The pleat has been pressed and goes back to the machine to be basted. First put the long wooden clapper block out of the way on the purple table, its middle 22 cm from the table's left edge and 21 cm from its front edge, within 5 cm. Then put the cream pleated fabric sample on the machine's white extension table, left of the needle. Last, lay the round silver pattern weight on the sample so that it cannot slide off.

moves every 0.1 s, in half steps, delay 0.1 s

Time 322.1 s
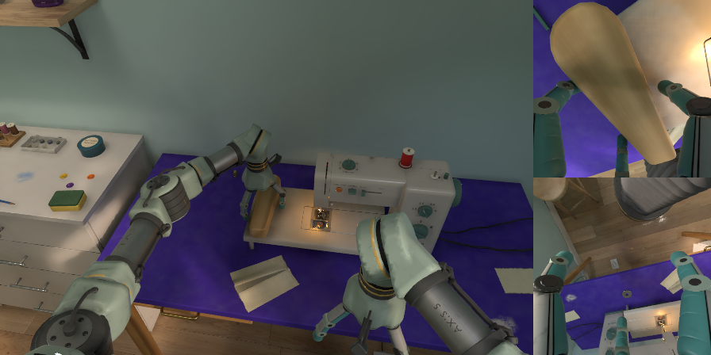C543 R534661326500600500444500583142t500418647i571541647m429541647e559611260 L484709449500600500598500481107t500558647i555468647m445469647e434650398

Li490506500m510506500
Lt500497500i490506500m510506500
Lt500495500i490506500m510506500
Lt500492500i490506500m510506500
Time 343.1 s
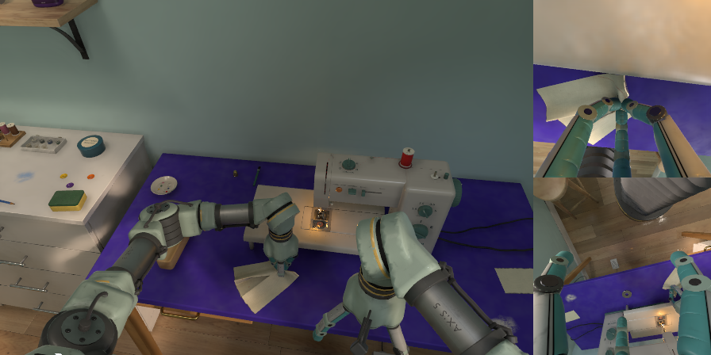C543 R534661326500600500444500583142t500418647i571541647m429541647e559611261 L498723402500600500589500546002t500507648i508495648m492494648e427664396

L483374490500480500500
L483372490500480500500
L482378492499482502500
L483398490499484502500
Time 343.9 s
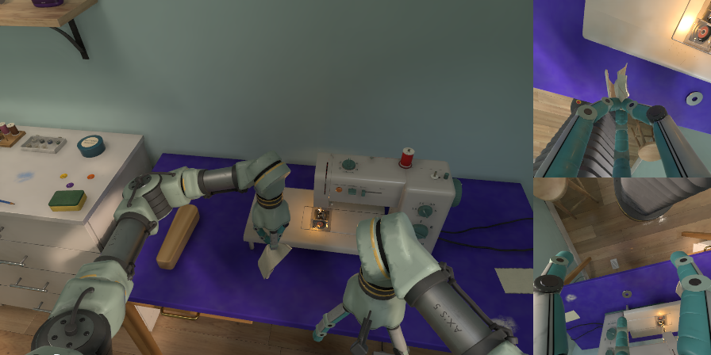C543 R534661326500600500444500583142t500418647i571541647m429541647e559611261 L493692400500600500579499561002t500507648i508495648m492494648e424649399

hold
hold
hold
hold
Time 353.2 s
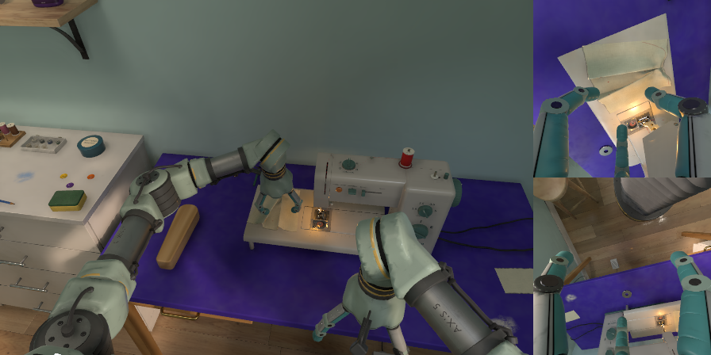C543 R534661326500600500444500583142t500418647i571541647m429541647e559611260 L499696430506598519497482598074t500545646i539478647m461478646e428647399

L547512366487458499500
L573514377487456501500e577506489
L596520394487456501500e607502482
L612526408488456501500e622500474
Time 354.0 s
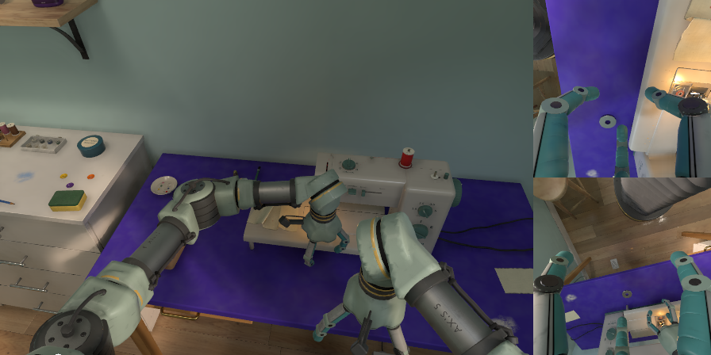C543 R534661326500600500444500583142t500418647i571541647m429541647e559611261 L529704398500600507452494587074t500545646i539477647m461478646e459650391

L632538450492464499500
L627534452492464499500
L611526458495468498500
L588516465496474498500
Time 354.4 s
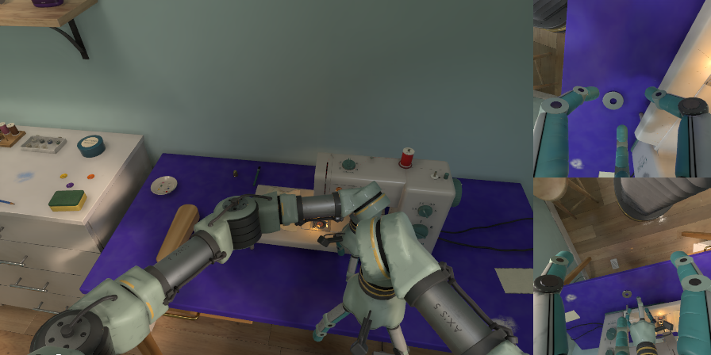C543 R534661326500600500444500583142t500418647i571541647m429541647e559611261 L550711391499600501435499576074t500545646i539477647m461478646e481652376

L555508476
hold
L504498495501498498500
hold
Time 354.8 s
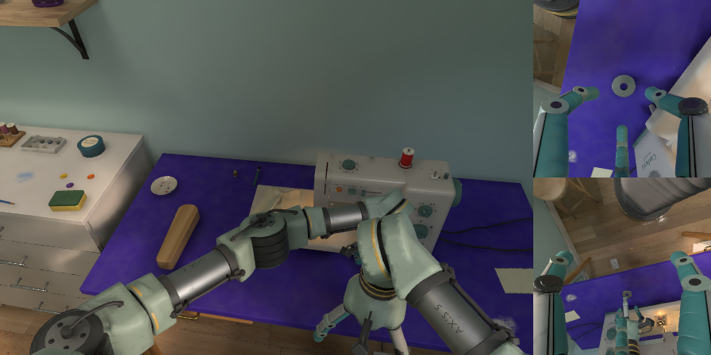C543 R534661326500600500444500583142t500418647i571541647m429541647e559611261 L558712388500600501430499572074t500545646i539477647m461478646e490651368

L496496498
hold
hold
hold
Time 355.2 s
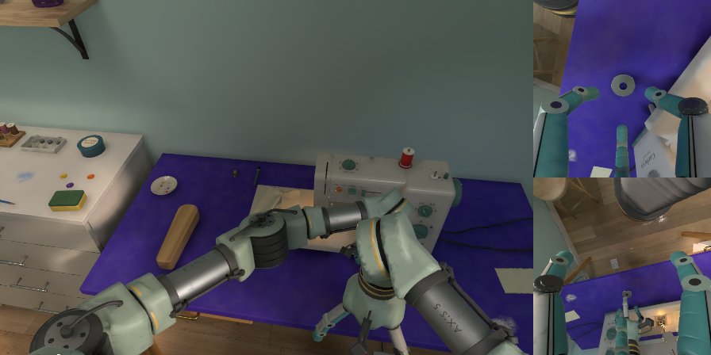C543 R534661326500600500444500583142t500418647i571541647m429541647e559611261 L558712388500600501430500572074t500545646i539477647m461478646e489651368

hold
hold
L492496499
hold
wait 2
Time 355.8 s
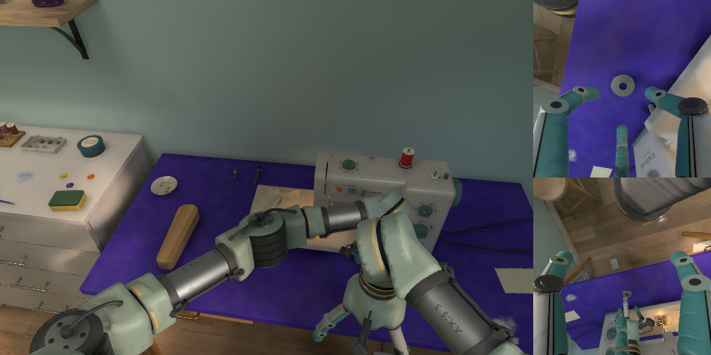C543 R534661326500600500444500583142t500418647i571541647m429541647e559611261 L557712389500600501430500572074t500545646i539477647m461478646e489651369

hold
L497498497
R499508497e499512502 L497508497e509510489
R499524497e499530502 L497524497e509526489
R499544497e501550503 L495544496e509546489
R499558497e501560503 L495556496e510556487
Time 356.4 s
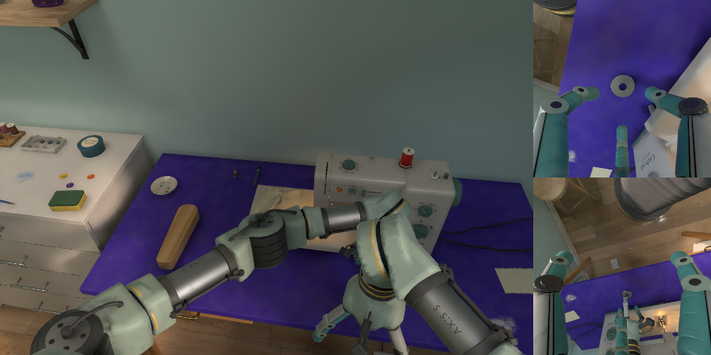C543 R534663326500600500444500583142t500418647i571541647m429541647e559615261 L557714389500600501430500572074t500545646i539477647m461478646e489654368

R499560497e501560503 L497558497e510556487
R499556497e501558503 L497554497e509554489
R497542497e497550501 L495542496e508548493
Re497532501 Le506534496
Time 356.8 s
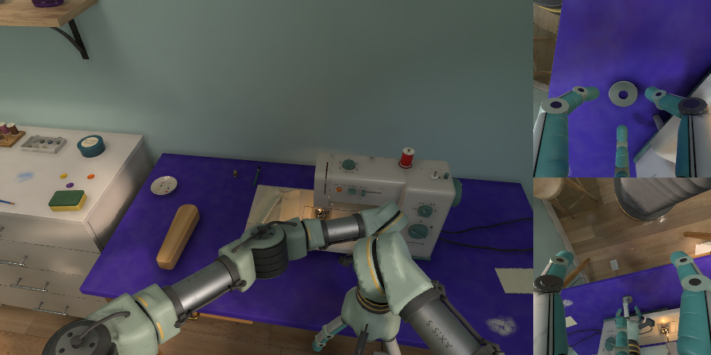C543 R534673326500600500444500583142t500418647i571541647m429541647e559624261 L557724389500600501430500572074t500545646i539477647m461478646e489663368

hold
L496496498
hold
hold
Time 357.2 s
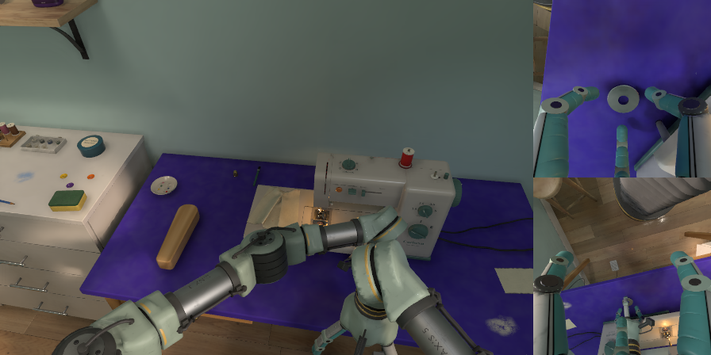C543 R534675326500600500444500583142t500418647i571541647m429541647e559625261 L557726389500600501430500572074t500545646i539477647m461478646e489665368

hold
hold
L497500497
L496506498
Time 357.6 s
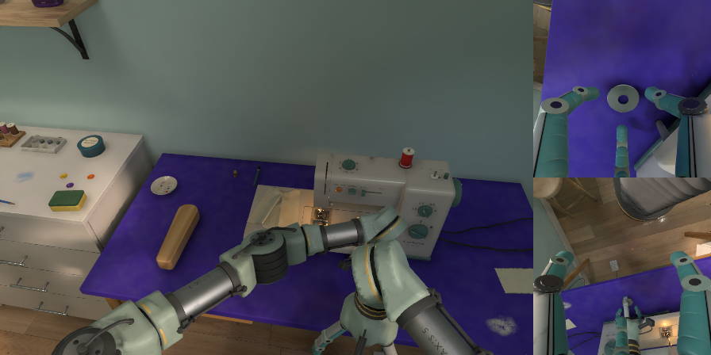C543 R534675326500600500444500583142t500418647i571541647m429541647e559625261 L557726389500600501430500572074t500545646i539477647m461478646e489665368

L498510499
L498512499
L498512499
L498512499
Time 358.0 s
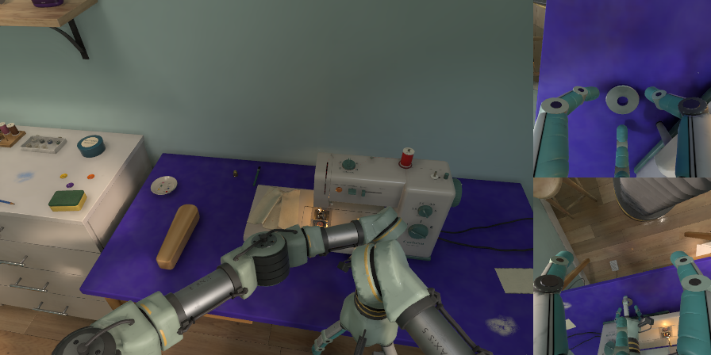C543 R534675326500600500444500583142t500418647i571541647m429541647e559625261 L558728389500600501430500572074t500545646i539477647m461478646e490666367

L500512500
L499512497
L499512497
L495512498500502500500
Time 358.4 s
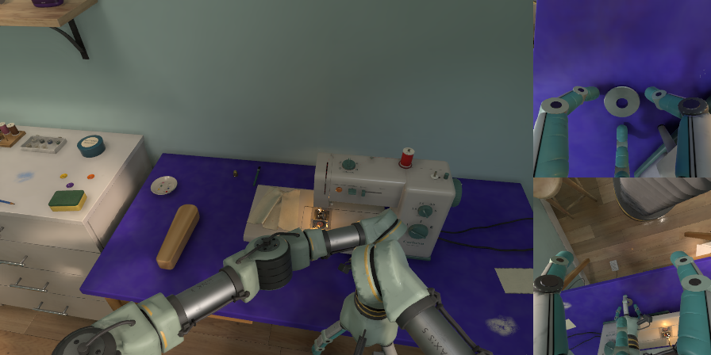C543 R534675326500600500444500583142t500418647i571541647m429541647e559625261 L558731389500600500430500572074t500545646i539478646m461478646e491667365

L495496496500500500500
L495496498
hold
hold
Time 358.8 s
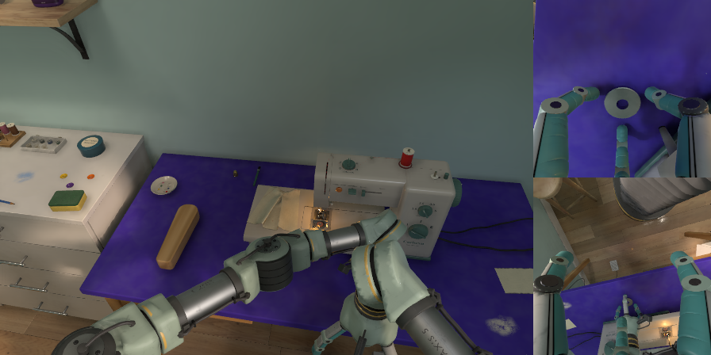C543 R534675326500600500444500583142t500418647i571541647m429541647e559626261 L558731389500600500430500572074t500545646i539477646m461477646e492667365

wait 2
Lt500498500i499501500m501501500
Lt500490500i491505500m509505500
Lt500488500i490506500m510506500
Lt500488500i490506500m510506500
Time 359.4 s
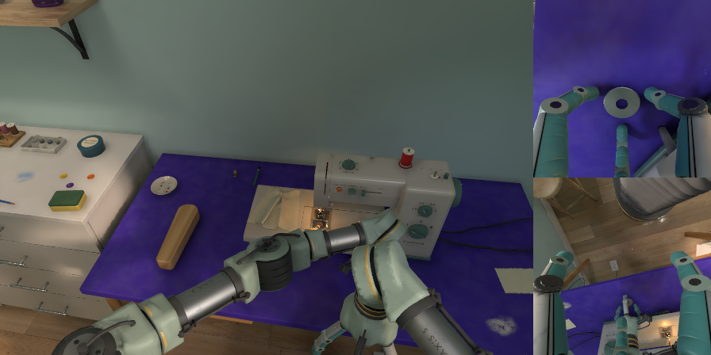C543 R534675326500600500444500583142t500418647i571541647m429541647e559625261 L558731389500600500430500572065t500539647i536479647m465480646e491667365

Lt500489500i489506500m510506500
Lt500498499i496502499m503501499
Lt500491496i486509494m511506495
L497498497t500483492i476515488m519511490
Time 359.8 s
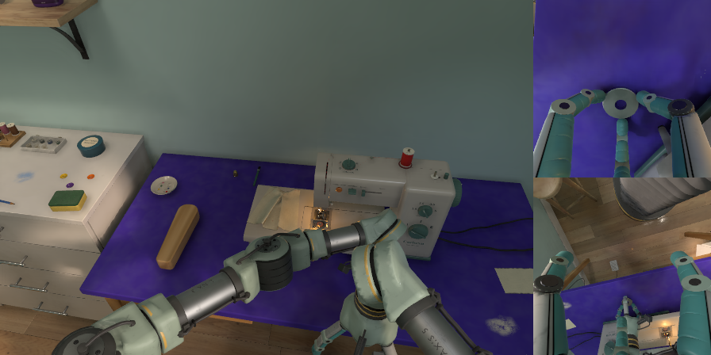C543 R534675326500600500444500583142t500418647i571541647m429541647e559626261 L558731389500600500430500572050t500532647i530482647m473485646e491667365

Lt500480492i474516487m522512489
Li476516489m519510492
Lt500487495i482511492m515508493
Li481512491
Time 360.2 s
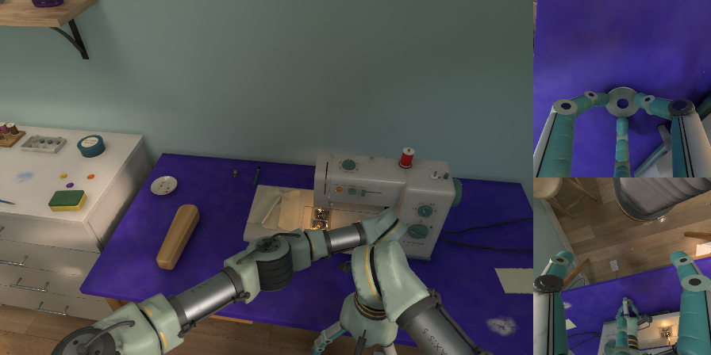C543 R534675326500600500444500583142t500418647i571541647m429541647e559626261 L558730389500600500430500572038t500527644i525485645m478488643e492666365

Lt500485494i480512490m517509492
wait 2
L495476498500504500500
L495446498500506500500
L489404500500510500500
L481376503500512500500
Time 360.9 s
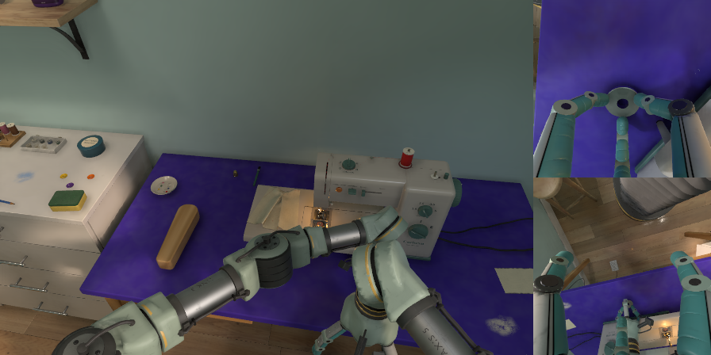C543 R534675326500600500444500583142t500418647i571541647m429541647e559626261 L558724390500600500432500573038t500527644i524484645m478488644e491663367

L458368510500514500500
L437378518500516500500
L409404527500516500500
L389430533498516499500
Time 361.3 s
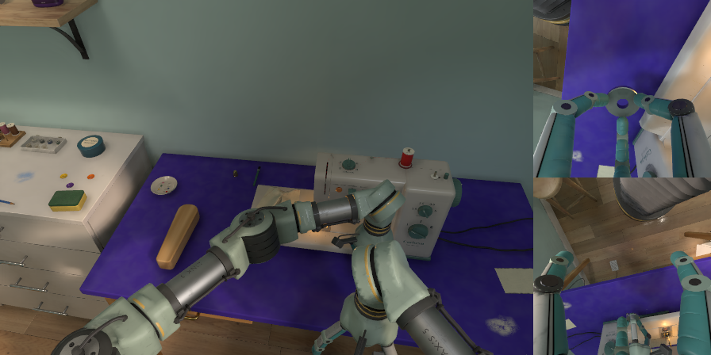C543 R534675326500600500444500583142t500418647i571541647m429541647e559625261 L548703393501600501439500580039t500527644i524484645m478488644e481653378

L373456539497514501500
L365470542497514501500
L364478544499514502500
L367480548499514502500
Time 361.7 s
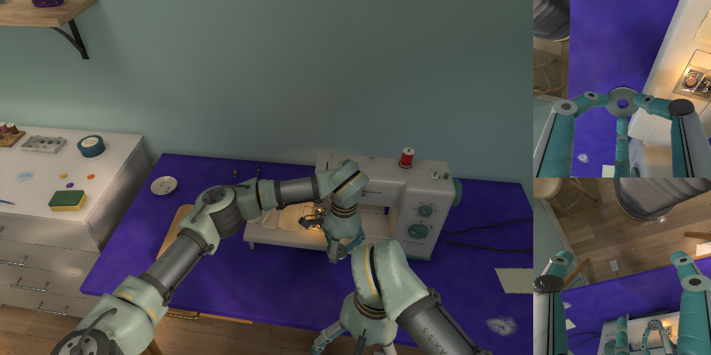C543 R534675326500600500444500583142t500418647i571541647m429541647e559626261 L530699400501600500445500584039t500527644i524484645m478488644e460651391

L371484552499514502500
L376484561500514500500
L384486573500514500500
L394486588500514500500
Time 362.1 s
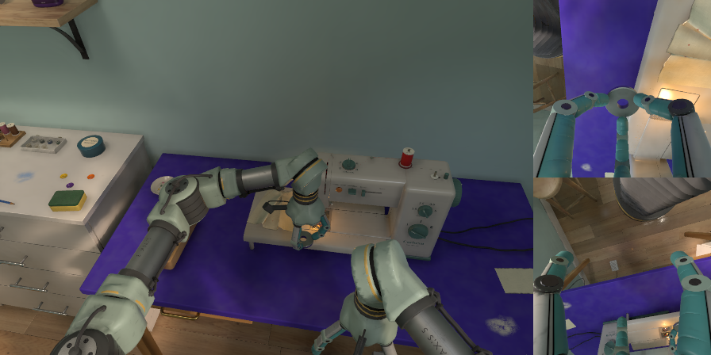C543 R534675326500600500444500583142t500418647i571541647m429541647e559626261 L510697409501600500452500588039t500527644i524484645m478488644e440650398

L416488605499514502500
L439492617499514502500
L463496626501514503500
L478504631502514501500
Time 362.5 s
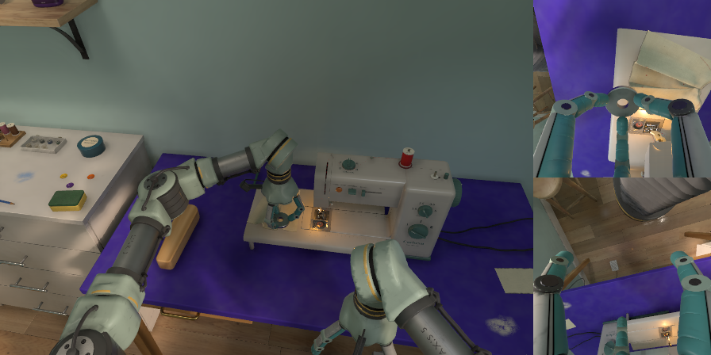C543 R534675326500600500444500583142t500418647i571541647m429541647e559626260 L498696428500600499459501591039t500527644i524484645m478488644e434647399

L488516620503512499500
L490530601503512499500
L493544569503510499500
L495550540502510501500
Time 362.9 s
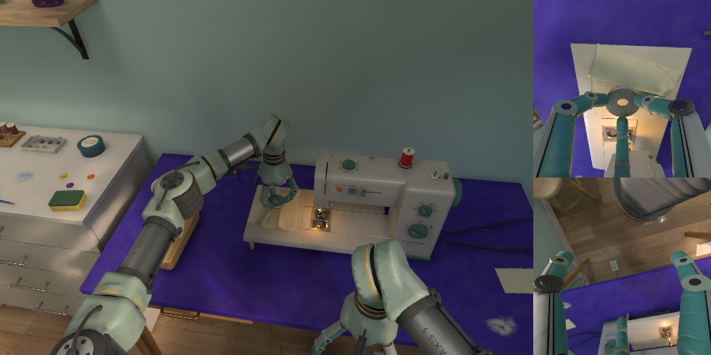C543 R534675326500600500444500583142t500418647i571541647m429541647e559626260 L496700446501600499465501594039t500527644i524484645m478488644e445647396

L497540516
hold
hold
hold
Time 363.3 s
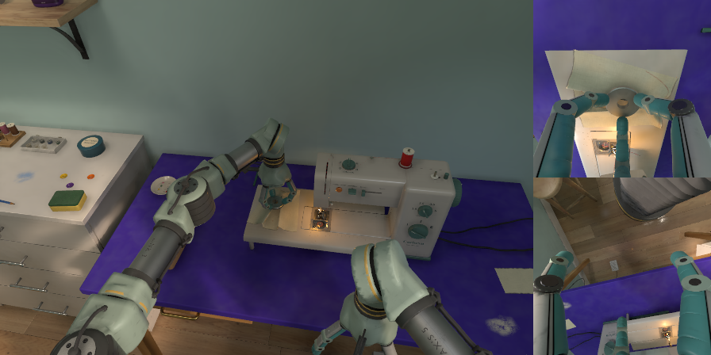C543 R534675326500600500444500583142t500418647i571541647m429541647e559626260 L496706449500600499468501595039t500527644i524484645m478488644e449650395

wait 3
L501496494
L501496492
hold
hold
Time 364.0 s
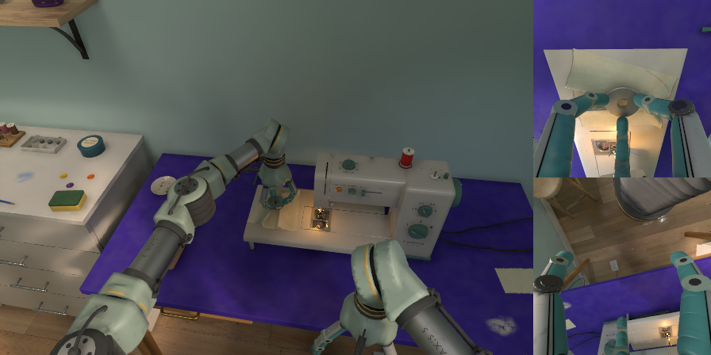C543 R534675326500600500444500583142t500418647i571541647m429541647e559626260 L497706448500600500468500595039t500527644i524484645m478488644e449650395

hold
L498496495
L497500492
L499506488
L498510486503498499500
L498510486
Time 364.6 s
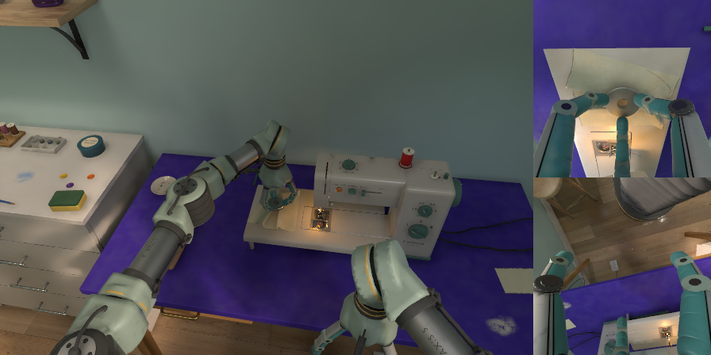C543 R534675326500600500444500583142t500418647i571541647m429541647e559626260 L497707448500600500468500595039t500527644i524484645m478488644e448650396

L499510487
L499510488
L500510489
L499510493
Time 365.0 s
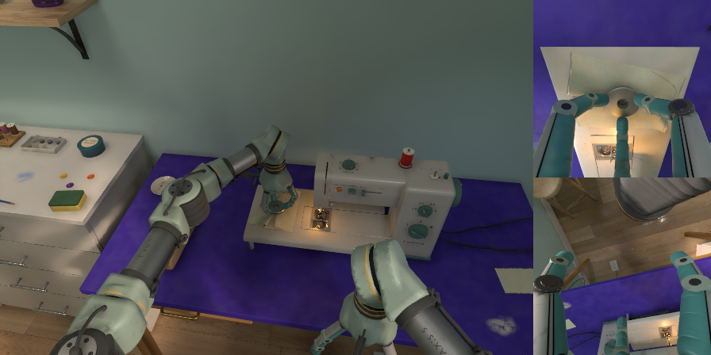C543 R534675326500600500444500583142t500418647i571541647m429541647e559626260 L497710446500600501467500594039t500527644i524484645m478488644e445652397

L498510495
L497496497
hold
hold
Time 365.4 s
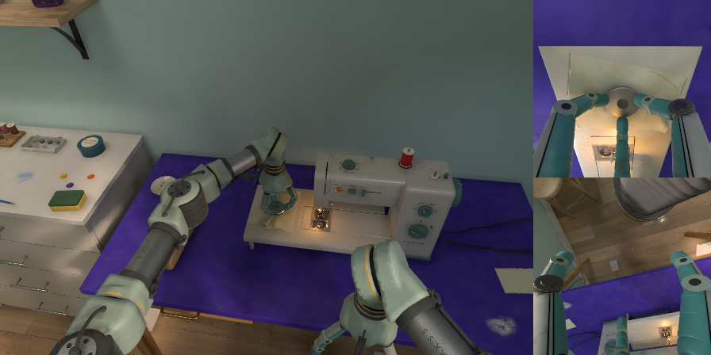C543 R534675326500600500444500583142t500418647i571541647m429541647e559626261 L497710446501600501467499594039t500527644i524484645m478488644e445652397

hold
L498496495
hold
Lt500487495i482512491m516509492
Lt500496499i492506497m506503498
Lt500508501i505499501m493496501
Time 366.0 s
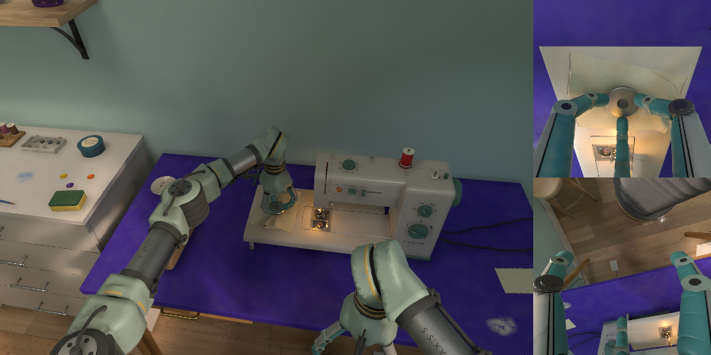C543 R534675326500600500444500583142t500418647i571541647m429541647e559626261 L497710446501600501467500594039t500528645i524485645m478488644e445652397

Lt500513502i511495502m487492502
Lt500514502i513494502m485491503
Lt500511502i509495502m491494502
Lt500503500i503498500
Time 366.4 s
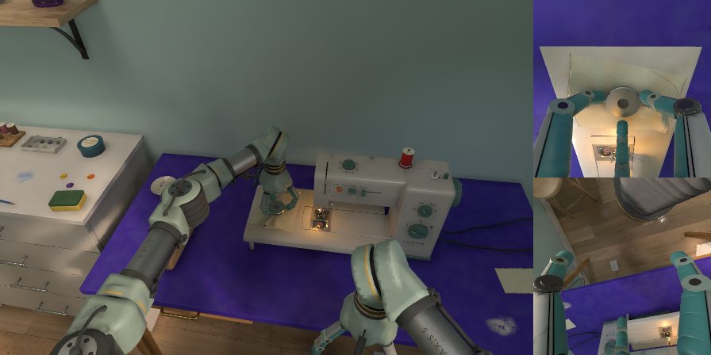C543 R534675326500600500444500583142t500418647i571541647m429541647e559626261 L497710446500600501467500594063t500540647i534480646m466481647e445652397

Lt500499500
L497484497
L498464499
L493434501
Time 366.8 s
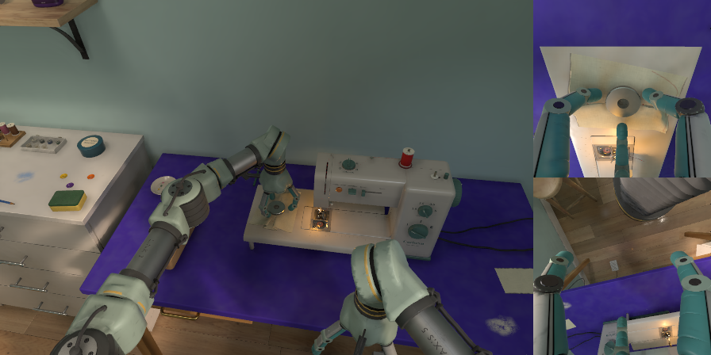C543 R534675326500600500444500583142t500418647i571541647m429541647e559626261 L496708447500600500467500594066t500541647i535480646m464479647e445651396

L485406504
L470396504503500499500
L452406500509500495500
L436426495514500493500
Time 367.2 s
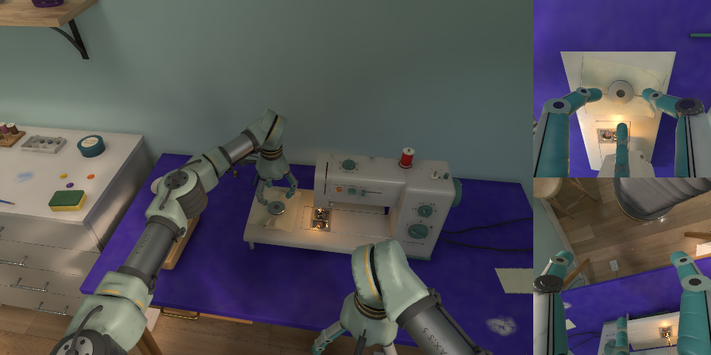C543 R534675326500600500444500583142t500418647i571541647m429541647e559626260 L493694448501600502467499595066t500541647i535479646m464479647e442643397

L420442493520500489500
L404454494525500487500
L400462494526500485500
L408470496523500488500
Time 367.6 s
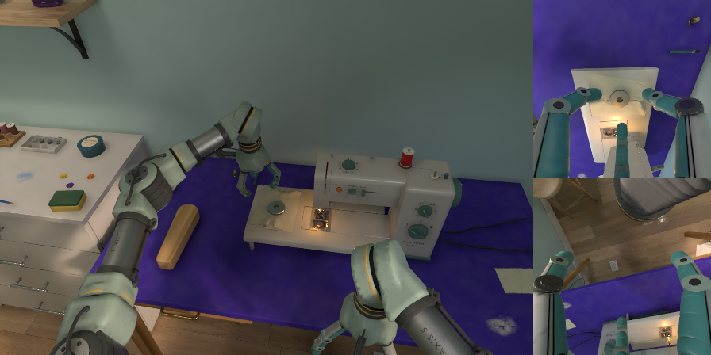C543 R534675326500600500444500583142t500418647i571541647m429541647e559626261 L479686448508599515467488594066t500541647i535479646m464479647e418643399

L434478496515500491500
L464486497
hold
hold
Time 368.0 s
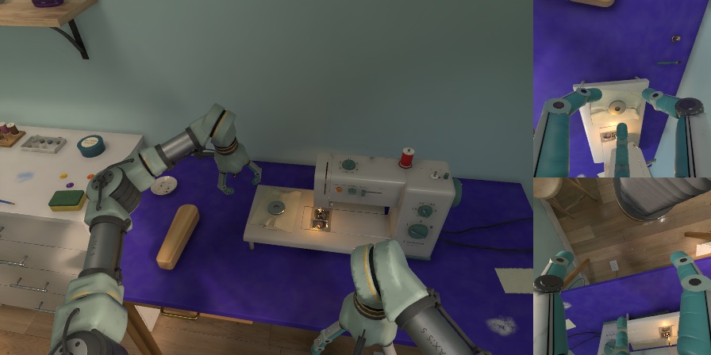C543 R534675326500600500444500583142t500418647i571541647m429541647e559626260 L471683448511597521466483593066t500541647i535479646m464479647e407644398

hold
hold
hold
hold
